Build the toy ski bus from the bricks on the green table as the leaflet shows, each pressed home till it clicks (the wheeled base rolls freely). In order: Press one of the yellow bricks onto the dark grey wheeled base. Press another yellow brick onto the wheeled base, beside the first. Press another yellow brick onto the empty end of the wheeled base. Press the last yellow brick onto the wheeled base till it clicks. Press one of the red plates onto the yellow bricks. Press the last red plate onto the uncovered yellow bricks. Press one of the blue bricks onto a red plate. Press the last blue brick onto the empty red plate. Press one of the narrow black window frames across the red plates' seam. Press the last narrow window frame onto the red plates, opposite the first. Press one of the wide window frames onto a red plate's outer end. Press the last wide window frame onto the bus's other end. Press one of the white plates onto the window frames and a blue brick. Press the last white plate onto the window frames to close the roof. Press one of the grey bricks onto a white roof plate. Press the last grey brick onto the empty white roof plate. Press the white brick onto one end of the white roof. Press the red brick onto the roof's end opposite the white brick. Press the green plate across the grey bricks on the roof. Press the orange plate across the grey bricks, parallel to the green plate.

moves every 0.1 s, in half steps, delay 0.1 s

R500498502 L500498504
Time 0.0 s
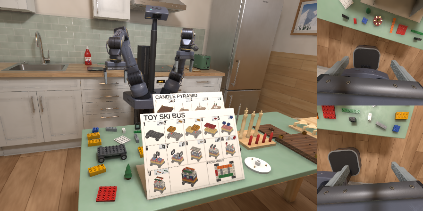C520 R438569531500600500414500449110e433497609 L544549559500600500414500450110e556500636

R500494502 L500496502
R500486504e500488500 L500486502e500488500
R502472504e500472500 L502474502e500472500
R502460504e500460500 L502460504e502460500
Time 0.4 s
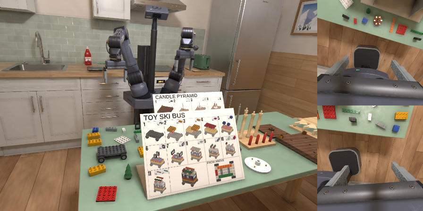C520 R438566532500600500414500449110e433494609 L544546559500600500414500450110e556498636

R502452502e500458500 L500452504e500458500
R500446502e500458500 L500446504e498458498
R500450504e500460500 L500450502e498460498
R500454502e500458500 L502454502e500460498
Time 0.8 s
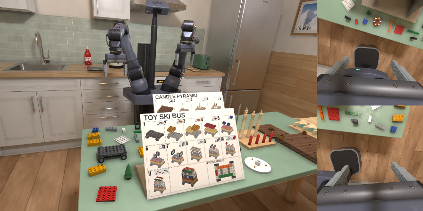C520 R438555532500600500414500449110e433485609 L544535559500600500414500450110e556489636

R500454502e500458500 L502456504e500458500
R500458502e500458498 L502460504e500458500
R502460504e500458500 L500460504e500460500
R502458504e500458500 L500458502e500458500
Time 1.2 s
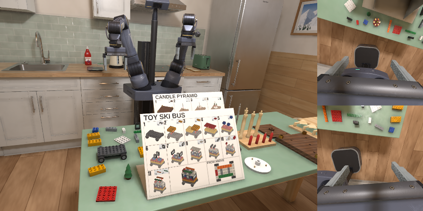C520 R438546531500600500414500449110e433476609 L544526559500600500414500450110e556479636

R500458502e500458500 L500458504e500460500
R500454502e500458500 L500456504e500458500
R500458502e500458500 L502458504e502458500
R502456504e500458500 L502456502e500458498
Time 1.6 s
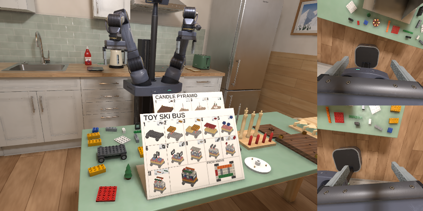C520 R438537531500600500414500449110e433467609 L544517559500600500414500450110e556470636

R502458504e500458500 L500458502e500458500
R500458504e500458500 L500458504e500458500
R500464502e500460498 L502466504e502458502
R502474502e500466496 L502476504e502466502
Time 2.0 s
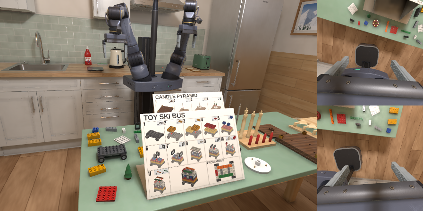C520 R438528531500600500414500449110e433457609 L544509559500600500414500450110e556461636

Re502482498 Le502482500
R500496504 L500496502
hold
L500496504
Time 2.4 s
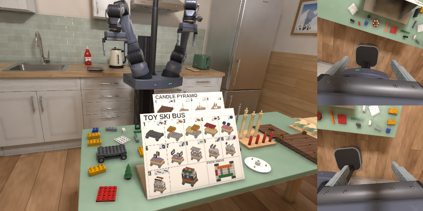C520 R438527531500600500414500449110e433455609 L544508559500600500414500450110e556459636

hold
hold
B503497496
B510492489
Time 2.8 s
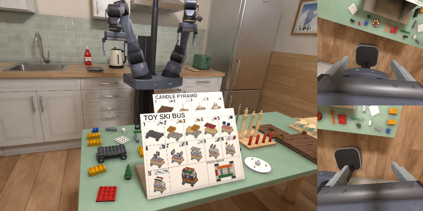C520 R438527532500600500413500450110e433455608 L543507559500600500413500450110e556459635

B517486480
B524479472
B531473464
B537467457
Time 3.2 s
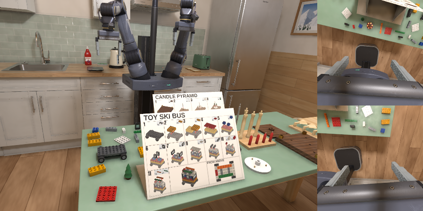C520 R428527525500600500410500456110e429455603 L535507546500600500410500456110e553459624

B540464452
B545459446
B547456442
B550454439
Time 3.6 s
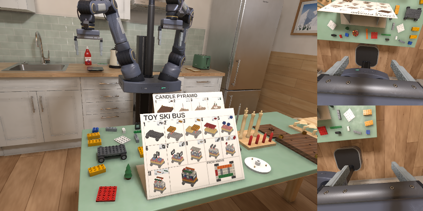C520 R399527511500600500404500472110e412455587 L508508513500600500404500472110e538459584

B552453437
B551453438
B550454440
B548456442
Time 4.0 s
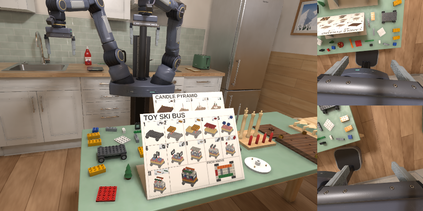C520 R370527503500600500401500488110e398455578 L478508487500600500401500488110e522459557

B545459446
B540463451
B536467456
B531473463
